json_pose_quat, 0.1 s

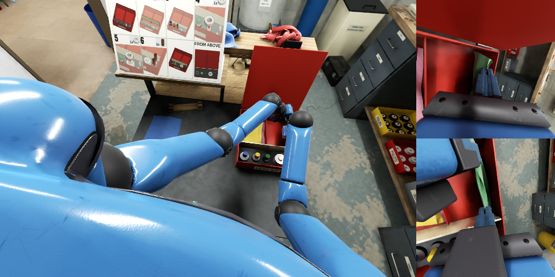R 621 -150 98, 31 -18 -93, 29 -92 27, 3. L 724 -111 98, 41 -52 -75, 23 -74 64, 3. Base. Head 26 60. Camera 90 29 800, 45 22 -87, 44 -90 0
{"right": {"position": [0.621, -0.150, 0.098], "rotation": [0.117, 0.969, 0.167, 0.140], "gripper": 0.003}, "left": {"position": [0.724, -0.111, 0.098], "rotation": [0.315, 0.918, 0.181, 0.162], "gripper": 0.003}, "base": [0.000, 0.000, 0.000], "head": [0.451, 1.049]}

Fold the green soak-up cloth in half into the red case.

{"right": {"position": [0.617, -0.135, 0.092], "rotation": [0.121, 0.968, 0.167, 0.141], "gripper": 0.004}, "left": {"position": [0.721, -0.097, 0.091], "rotation": [0.309, 0.918, 0.183, 0.166], "gripper": 0.000}, "head": [0.449, 1.050]}
